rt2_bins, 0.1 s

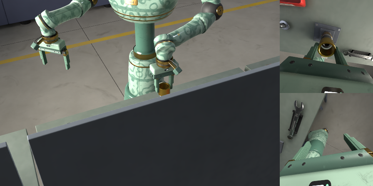R 379 -276 1091, 0 0 -100, 0 -100 0, 110. L 312 209 1035, 0 -1 -100, 70 -72 0, 51. Base. Camera 1418 590 1927, -72 -32 -62, -38 92 -4

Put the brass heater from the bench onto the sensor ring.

0 128 128 128 128 128 128 0 128 128 125 128 128 128 162 128 128 128
